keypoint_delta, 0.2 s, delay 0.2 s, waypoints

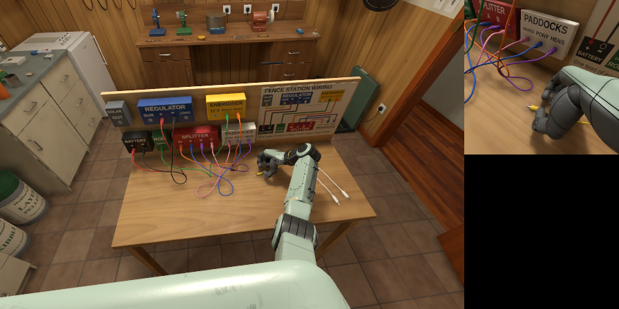R 139 779 596, -39 91 -14, -34 0 94, 11, tips 22 35 128, 23 78 130, 8 52 89, -13 48 80. Base. Head 83 48. Camera 804, 0 74 67, 100 0 0

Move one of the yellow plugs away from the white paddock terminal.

R498521500503501497500501505t500500500m500500500r500500500 B500500500
